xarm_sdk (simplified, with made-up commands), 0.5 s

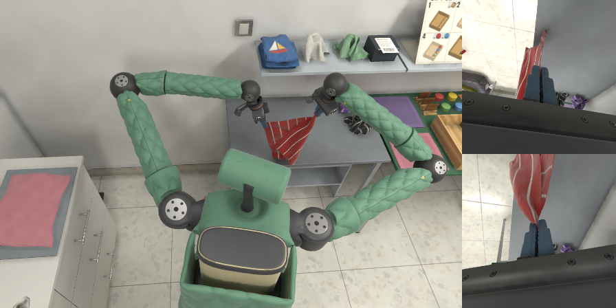R 597 -255 1070, 21 9 -97, 76 61 22, 2. L 562 -37 995, 2 -40 -92, 99 14 -4, 2. Base. Camera -488 7 2120, 61 6 -79, 14 -99 3
right.set_servo_cartesian([597.2, -255.2, 1070.1, 167.3, 3.5, 127.8])
right.set_gripper_position(14)
left.set_servo_cartesian([562.0, -37.2, 995.2, -177.2, 23.5, 99.2])
left.set_gripper_position(14)
base.move(0.0, 0.0, 0.0)

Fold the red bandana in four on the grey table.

right.set_servo_cartesian([592.2, -250.2, 1048.3, 173.9, -1.8, 113.8])
right.set_gripper_position(2)
left.set_servo_cartesian([546.5, -23.3, 1015.6, -178.7, 14.6, 101.0])
left.set_gripper_position(29)
base.move(-0.1, 0.0, 0.0)
